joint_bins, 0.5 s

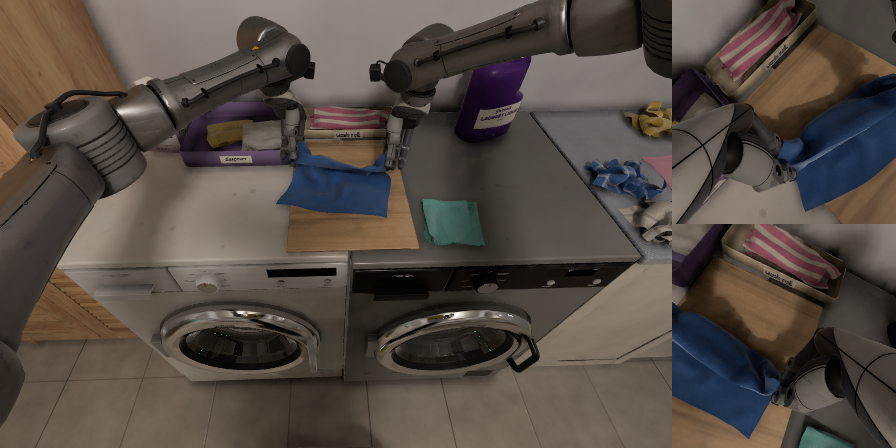R joints 104 39 -114 81 115 -52 61, 713 -118 92, -50 17 -85, 85 -9 -52, 0, tips 18 45 135, 26 55 136, 6 53 135, -11 51 131. L joints 77 30 -62 65 80 -86 37, 742 96 90, -53 2 -85, -83 21 52, 0, tips 18 -45 135, 23 -56 136, 7 -51 136, -11 -52 131. Torso joints 703. Base. Head 0 49. Camera 136 0 548, 65 0 -76, 0 -100 0

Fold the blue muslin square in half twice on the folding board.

131 131 124 147 125 133 145 0 128 128 128 128 128 128 128 128 128 128 128 128 119 137 129 150 129 124 139 0 128 128 128 128 128 128 128 128 128 128 128 128 128 128 128 128 128 128
